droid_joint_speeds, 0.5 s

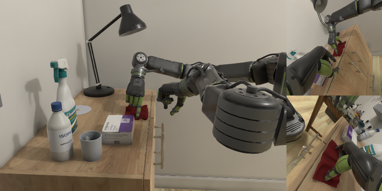R joints 71 40 -48 55 97 -95 -82, 574 -295 13, 10 0 -99, -4 100 0, 69, tips 15 -11 123, 16 103 125, 6 43 74, -10 40 66, -21 39 59. L joints 96 20 -91 113 49 -50 60, 447 -121 91, 22 -26 -94, -60 72 -34, 10, tips 15 -29 124, 15 -64 126, 7 -44 74, -10 -40 66, -22 -39 60. Torso joints 207. Camera 484 678 405, 6 -95 -32, -100 -7 0

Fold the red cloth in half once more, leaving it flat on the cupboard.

[0.00, -0.01, 0.00, -0.02, 0.00, 0.00, -0.01, 0.54, 0.001, -0.001, 0.000, 0.000, -0.001, -0.001, 0.000, 0.000, -0.004, 0.000, 0.000, -0.004, 0.000, 0.001, -0.005, 0.00, 0.00, 0.00, -0.01, 0.00, 0.00, 0.00, 0.89, 0.000, 0.000, 0.000, 0.000, 0.000, 0.000, 0.000, 0.000, 0.000, 0.000, 0.000, 0.000, 0.000, 0.000, 0.000, 0.000]
